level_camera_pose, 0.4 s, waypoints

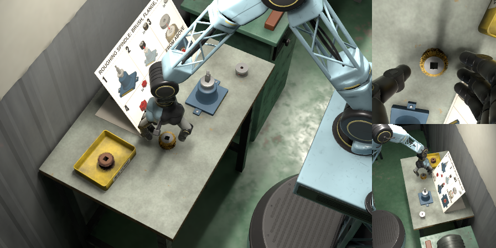R -69 1582 969, 0 100 -1, -95 0 31, 77, tips 0 -51 176, 30 49 178, 0 50 178, -30 49 178. Camera 1656, 0 85 53, 100 0 0
R483896492500600499405500531077t500500500i500500500m500500500r500500500

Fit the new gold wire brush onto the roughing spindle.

R483898493500600500405500532078m500499500
